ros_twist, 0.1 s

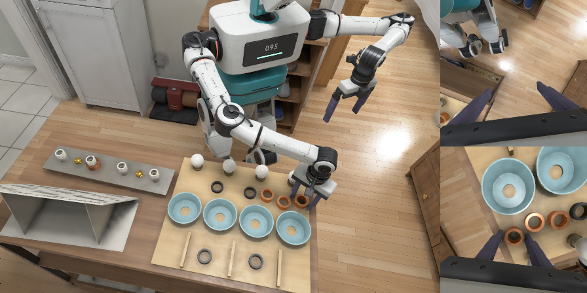R 565 -25 29, 0 1 -100, -88 -47 0, 62. L 345 250 162, 0 0 -100, 0 100 0, 128. Base. Camera 865 -495 935, -55 25 -79, 37 93 3

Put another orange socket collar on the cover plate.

right_twist: {linear: {x: 0.000, y: -0.001, z: -0.009}, angular: {x: 0.00, y: 0.00, z: 0.00}}
right_gripper: {position: 0.022}
left_twist: {linear: {x: 0.000, y: 0.000, z: 0.000}, angular: {x: 0.00, y: 0.00, z: 0.00}}
left_gripper: {position: 0.128}
cmd_vel: {linear: {x: 0.000, y: 0.000}, angular: {z: 0.00}}
